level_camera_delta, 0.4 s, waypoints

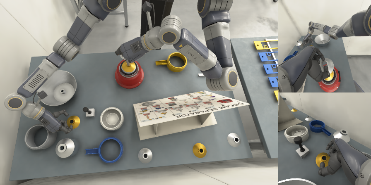R -327 751 110, 42 88 22, 46 0 -89, 32, tips 15 14 109, 16 79 109, 6 44 74, -10 40 66, -22 39 60. L -43 550 385, -21 89 41, 89 0 46, 12, tips 17 -28 107, 18 -63 109, 7 -46 63, -10 -42 56, -22 -41 51. Base. Camera 791, 2 94 33, 100 -2 0

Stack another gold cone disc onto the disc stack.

R501520497501500501493t501507498i501493498m500500501r500500501l500500500 L500537500500500500488t500496498i501507497m500500500r500500500l500500500 B500500500
